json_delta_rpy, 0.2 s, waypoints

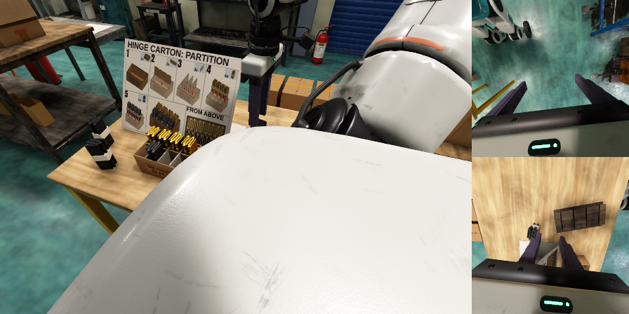R 208 -547 165, 0 0 -100, 12 99 0, 47. L 376 462 346, 0 0 -100, 0 100 0, 128. Base. Head -70 46. Camera 98 -76 503, 24 -65 -72, -94 -34 0

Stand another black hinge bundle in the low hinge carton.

{"right": {"position": {"x": 8.4, "y": -51.2, "z": -6.4}, "rotation": {"roll": -0.1, "pitch": 0.2, "yaw": -4.7}}, "left": {"position": {"x": -0.8, "y": 0.7, "z": 0.6}}, "base": {"forward": 0.6, "left": 0.0, "turn_left": 0.0}, "head": {"pan": 0.7, "tilt": 0.0}}
